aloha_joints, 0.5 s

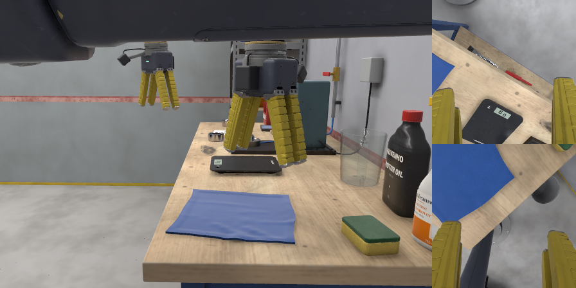R joints 93 54 -87 123 -123 115 -133, 475 -268 1075, -1 0 -100, -27 -96 0, 100. L joints 89 29 -77 80 133 -127 81, 679 179 1104, 0 0 -100, 27 96 -1, 110. Camera -9 -529 1217, 79 58 -22, 59 -81 0
[1.553, 0.500, -1.353, 1.402, 2.313, -2.218, 1.411, 1.00, 1.619, 0.942, -1.518, 2.153, -2.155, 2.005, -2.315, 0.91]

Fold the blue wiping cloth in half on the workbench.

[1.483, 0.374, -1.297, 1.395, 2.269, -2.234, 1.225, 0.51, 1.590, 0.739, -1.535, 1.810, -2.205, 2.010, -2.162, 0.49]
